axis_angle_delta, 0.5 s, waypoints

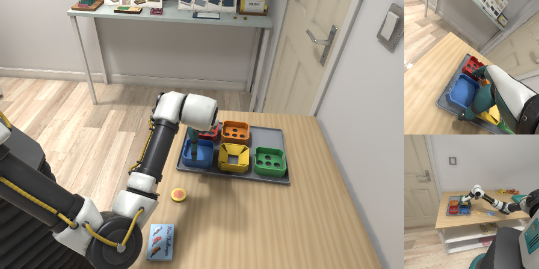R 490 -325 73, 0 1 -100, 89 45 0, 96, tips 15 -12 122, 21 105 124, 4 107 124, -13 110 120, -28 107 100. Base. Camera -10 -652 632, 64 40 -66, 56 -83 4

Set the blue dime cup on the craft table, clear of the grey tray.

position: 0.1 -0.1 -2.5; thumb: 0.0 -0.3 -0.1; index: 0.0 0.4 -0.1; middle: 0.0 0.2 -0.1; ring: 0.0 0.0 0.0; little: 0.0 0.0 0.0
